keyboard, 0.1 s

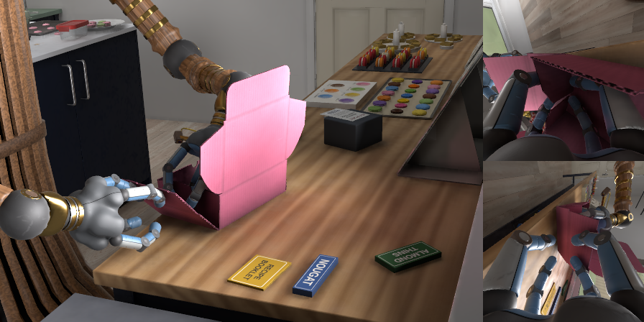R -215 543 1236, 57 35 75, 71 -67 -23, 50, tips 0 -35 179, 35 0 178, 0 35 179, -35 0 179. L -138 579 1349, -41 73 -55, -26 48 83, 44, tips 0 30 176, 36 -1 177, 2 -34 176, -33 -4 178. Base. Camera 1411, -2 34 94, 100 5 0

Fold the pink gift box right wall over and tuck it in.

L> z15 index 5 1 2 middle -1 -2 1
